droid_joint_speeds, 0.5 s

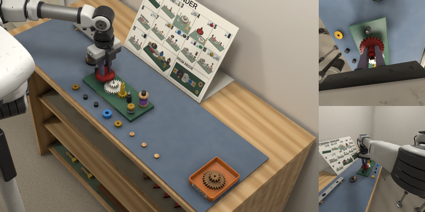R joints -68 98 87 122 82 89 40, 646 49 78, 0 0 -100, 100 -6 0, 17. Torso joints 596. Base. Camera -185 -929 1235, 53 45 -72, 69 -72 5

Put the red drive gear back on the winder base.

[0.00, -0.02, 0.04, 0.01, 0.04, -0.02, 0.00, 0.89, 0.000, 0.000, 0.000, 0.000]
